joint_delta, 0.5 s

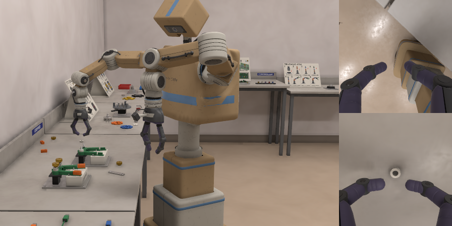R joints 95 66 -124 80 -60 7 -15, 347 -538 34, 0 1 -100, -50 86 1, 29, tips 0 -23 130, 0 22 131. L joints 123 49 -122 116 -75 15 -101, 350 339 191, -1 0 -100, 27 -96 0, 27, tips 0 22 146, 0 -22 146. Torso joints 527. Base. Camera 982 1628 602, -47 -86 -20, -88 47 1

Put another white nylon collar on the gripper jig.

R454484500473542503499501t500500500i500500500 L500500500500500500500501t500501500i500500500 B500500500
